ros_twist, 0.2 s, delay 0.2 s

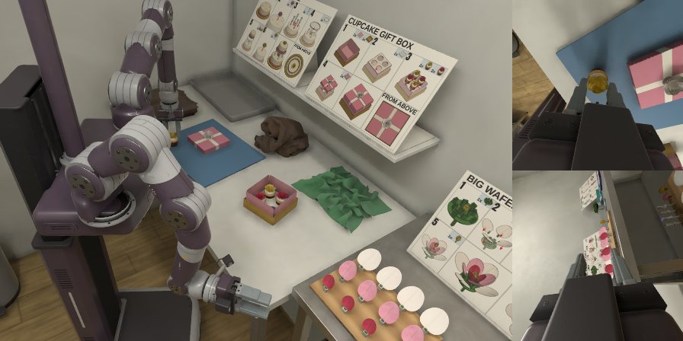R 437 -338 120, 93 -37 0, 0 0 -100, 47. L 122 504 69, 0 0 -100, 100 0 0, 39. Base. Camera 338 -878 983, 8 78 -62, 100 -6 5

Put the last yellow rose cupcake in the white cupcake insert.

right_twist: {linear: {x: 0.001, y: 0.002, z: 0.000}, angular: {x: 0.00, y: 0.00, z: 0.00}}
right_gripper: {position: 0.047}
left_twist: {linear: {x: 0.003, y: -0.002, z: 0.186}, angular: {x: 0.00, y: 0.00, z: 0.00}}
left_gripper: {position: 0.035}
cmd_vel: {linear: {x: 0.000, y: 0.000}, angular: {z: 0.00}}
